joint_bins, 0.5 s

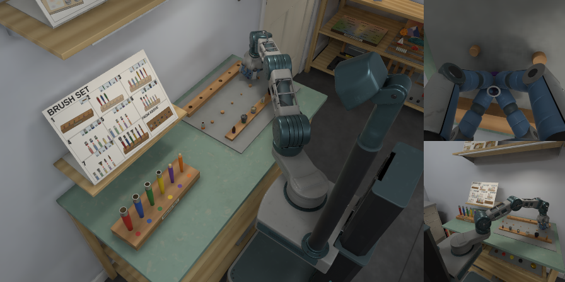R joints 33 12 62 47 -2 56 -92, 628 -508 39, 20 -17 -97, 66 75 0, 10, tips 0 -15 155, 15 0 156, 0 14 156, -14 0 156. Torso joints 594. Base. Camera -86 751 1184, 39 -52 -76, -80 -60 0

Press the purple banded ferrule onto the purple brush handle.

126 130 116 136 128 132 128 0 128 128 128 128 128 128 128 128 128 128 128 128 128 128 128 128
